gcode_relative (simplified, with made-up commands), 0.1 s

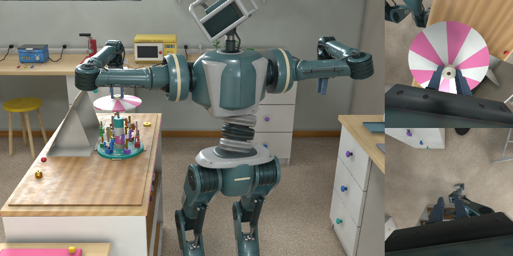R 123 -461 280, 0 0 -100, -100 -1 0, 24. L 306 414 267, 0 0 -100, 6 100 0, 31. Base. Camera -1608 561 887, 90 -23 -38, -24 -97 0

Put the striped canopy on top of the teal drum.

T2 G91 G1 X0.2 Y-0.2 Z-1.5 A0.0 B0.0 C0.0 S20.5
